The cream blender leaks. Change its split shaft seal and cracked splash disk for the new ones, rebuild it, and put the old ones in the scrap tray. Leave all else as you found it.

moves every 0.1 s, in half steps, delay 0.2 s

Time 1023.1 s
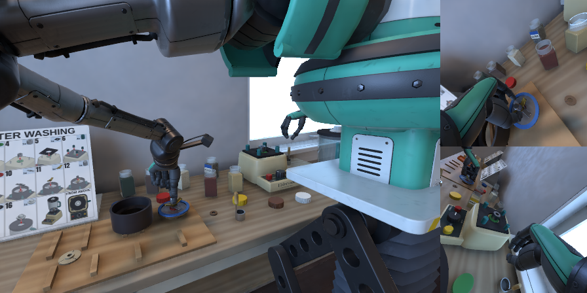C513 R573546486474596502404474506010t515535624i521559625m504560625r488560622l473562609e633453429 L461569392501600500545499411016t515475625i515431626m506457574r490460566l479461560e442489296

L500500500499446502500
L501500498499448502500
L501500498499448502500
L501500498500446500500
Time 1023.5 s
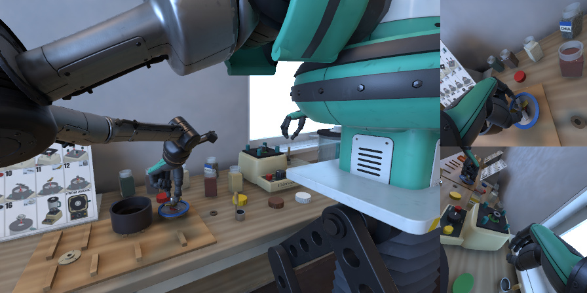C513 R573546486474596502404474506010t515535624i521559625m504560625r488560622l473562609e633453429 L461569392500600500575500434016t515475625i515431626m506457574r490460566l479461560e446503298

L500500500500446500500
L500502500497448501500
L500502500497450501500
L502504501499452502500
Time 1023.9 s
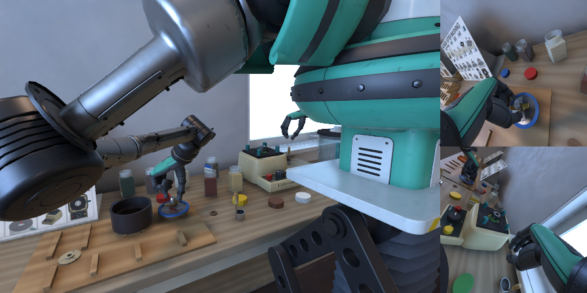C513 R573546486474596502404474506010t515535624i521559625m504560625r488560622l473562609e633453429 L461569392500600500594500466016t515475625i515431626m506457574r490460566l479461560e453516303

L502502501499462502500
L503504499500476500500
L500502500500488500500
hold
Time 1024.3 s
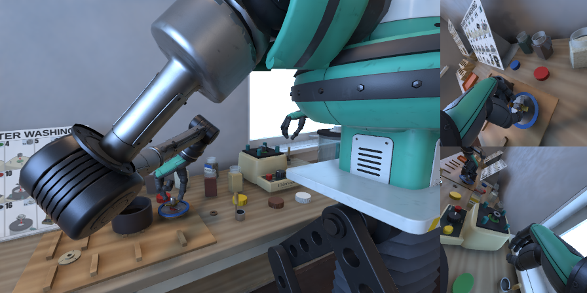C513 R573546486474596502404474506010t515535624i521559625m504560625r488560622l473562609e633453429 L461569392500600500600500492016t515475625i515431626m506457574r490460566l479461560e458524309

hold
hold
L501500498t500494500i500507500
L501504498
Lt500494500i501508500
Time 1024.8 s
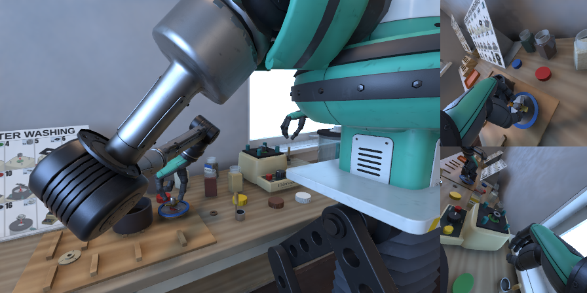C513 R573546486474596502404474506010t515535624i521559625m504560625r488560622l473562609e633453429 L461570392500600500600500494014t515473625i515433626m506457574r490460566l479461560e459524309

Lt500494500i501508500
L500500500500504500500t500495500i501507500
L500500500500510500500t500498499i501505498
L500502500500522500500t501491497i502511496m500500499r500499499l500500499
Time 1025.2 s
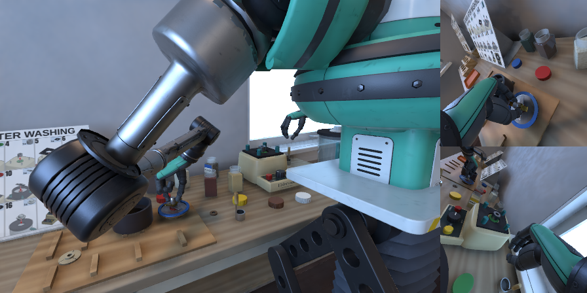C513 R573546486474596502404474506010t515535624i521559625m504560625r488560622l473562609e633453429 L461570392500600500600500493004t515467625i516440627m506457574r490460566l479461560e459524309

L500502500500536500500t501483494i503518493m500500497r500500497l500500497
L500500500500548500500t502478492i504522491l501500497
L501500498501552498500m500500497r500500497
L500500500501554498500m500500497r500500497l501499497
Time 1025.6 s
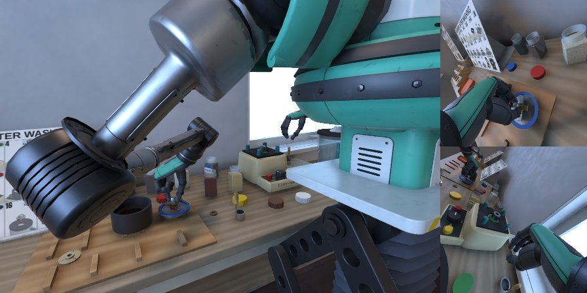C513 R573546486474596502404474506010t515535624i521559625m504560625r488560622l473562609e633453429 L461571392499600499596500471002t515466624i521442626m506457572r490460564l479461557e455519304

L500500500501554498500t508482493i492518491m500500497r500500497
L500498500500554500500t508486495i490513494m500500497r500500497l500500498
L498498499500552500500i494516492m500500497r500499497l500500498
L498502496498552499500
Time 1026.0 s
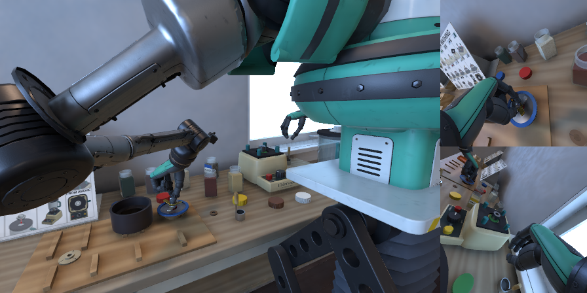C513 R573546486474596502404474506010t515535624i521559625m504560625r488560622l473562609e634453428 L461571392500600500575500434000t510464623i517444625m506456567r490460560l479461554e448507298

L499500497499554497500t504483494i503518492m500500497r500499498l500499498
L499500497501554498500
L498502499501554498500
L498502499498552499500t502483493m500499498r500499499l500499499
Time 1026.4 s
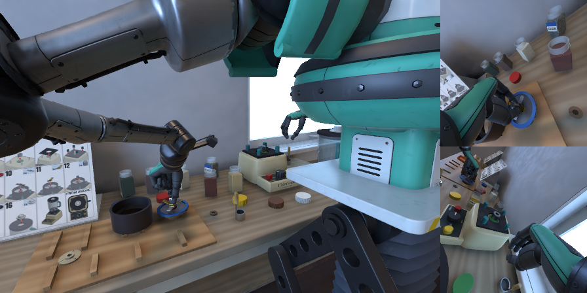C513 R573546486474596502404474506010t515535624i521559625m504560625r488560622l473562609e633453429 L461571392500600500550500413000t512464624i516444625m506456565r490459557l479460552e443493295

L498500499498552499500
L498500499500554500500
L496500499501554498500t502483494i503519492r499499499l500499500
L496502499499552497500
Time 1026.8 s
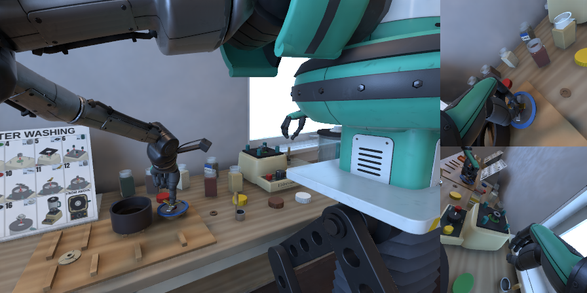C513 R573546486474596502404474506010t515535624i521559625m504560625r488560622l473562609e633453429 L461571391500600499510499400000t511464623i517445625m506455563r490458556l478459551e441484296

L497502501498552499500
L500500500500554500500t508485495i495513494
L499500502502554501500i497503499
L501502503501554498500i499501500
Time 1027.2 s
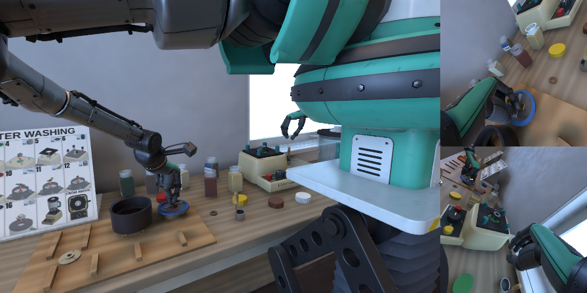C513 R573546486474596502404474506010t515535624i521559625m504560625r488560622l473562609e633453429 L461571391500600499478499403000t511453619i520461618m506455563r489457556l478458551e440482296

L501502503499554497500i500501500
L502500501498554499500t506495499
L502502501498554499500t506495499
L503502499498556499500t506495499i500501500
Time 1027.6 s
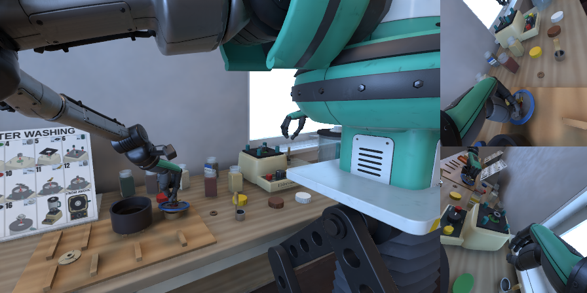C513 R573546486474596502404474506010t515535624i521559625m504560625r488560622l473562609e633453429 L460571391500600499444499417000t511450619i519462619m506455563r489457556l478458551e440486298

L504500501498556499500
L500500500500488500500t506495498i501502499
hold
Lt505498500i500500501
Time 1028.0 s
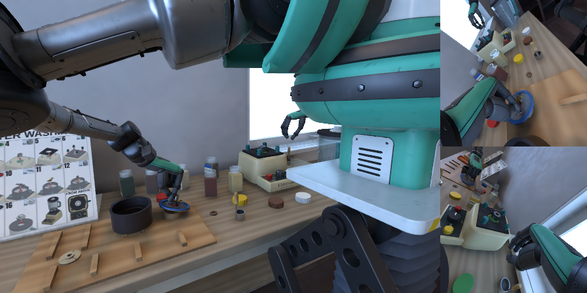C513 R573546486474596502404474506010t515535624i521559625m504560625r488560622l473562609e634453428 L460571392500600500426499433000t511450619i519462619m506455563r489457556l478458551e441492300

Lt505497499i500500501m500500501r500500501
Lt505496499i500501499
Lt505494498i500503498
Li501503498r500500499
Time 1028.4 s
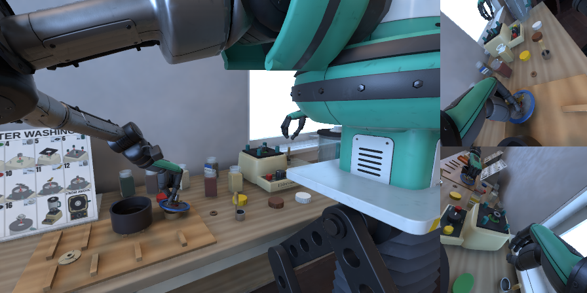C513 R573546486474596502404474506010t515535624i521559625m504560625r488560622l473562609e634453428 L460571391500600500433500426000t511450619i519462620m506455563r489457556l478458551e441490299

L498500499m500500499
L498500496
L496498495
L496498495
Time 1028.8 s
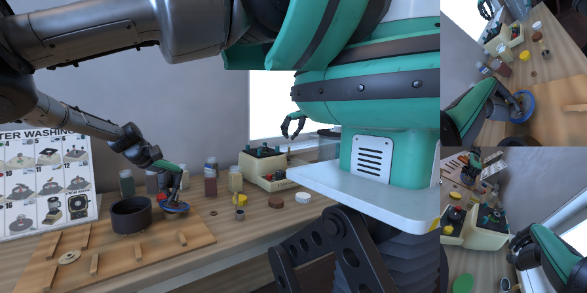C513 R573546486474596502404474506010t515535624i521559625m504560625r488560622l473562609e633453429 L460571391500600499433499426000t511449619i519463619m506455563r489457556l478458551e441490299

L495498497r500499500
L495498497
L495496497
L496498495
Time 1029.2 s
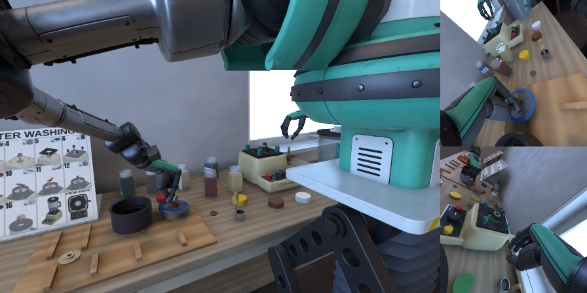C513 R573546486474596502404474506010t515535624i521559625m504560625r488560622l473562609e633453429 L459571390500600499433499426000t511449619i519463619m506455563r489457556l478458551e441488299

L496498495
L498496496
L498494496
L499494497
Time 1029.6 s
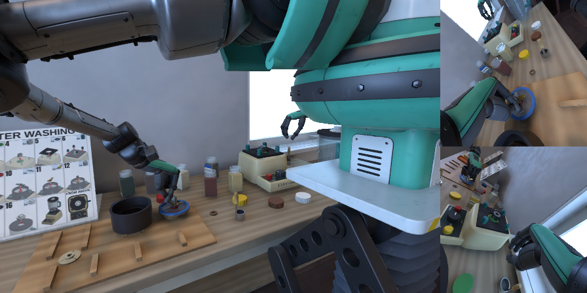C513 R573546486474596502404474506010t515535624i521559625m504560625r488560622l473562609e633453429 L458570389500600499433499426000t511449619i519463619m506455563r489456556l478458551e440487298

L501492498t505495498i500502499
L500492500t505494498i500503499
L500494500
L498494499i500503498
